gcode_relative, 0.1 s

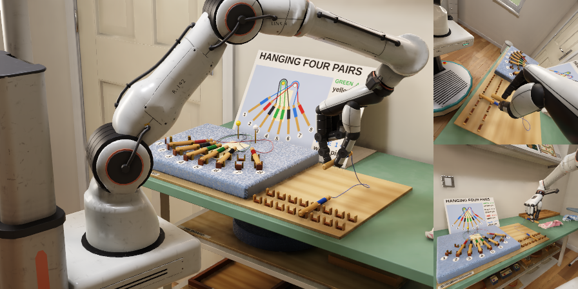R 574 -110 147, -12 -2 -99, -19 98 1, 0, tips 22 53 176, 22 82 178, 9 64 88, -15 61 80, -31 59 72. Camera -602 -1124 713, 60 73 -33, 78 -63 0

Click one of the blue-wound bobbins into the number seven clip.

G91 G1 X8.4 Y2.2 Z11.7
